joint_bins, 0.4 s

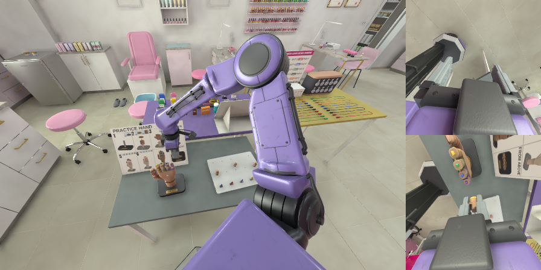R joints 144 22 18 108 -24 -56 -5, 486 -222 286, -1 -1 -100, 78 -62 0, 18. L joints 123 113 79 132 34 148 -122, 299 440 369, 0 0 -100, 99 12 0, 94. Torso joints 842. Head -42 45. Camera 111 -54 801, 53 -47 -71, -67 -74 0

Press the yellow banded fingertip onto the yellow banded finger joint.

110 103 154 94 145 108 124 0 128 128 128 128 128 128 128 255 128 128 128
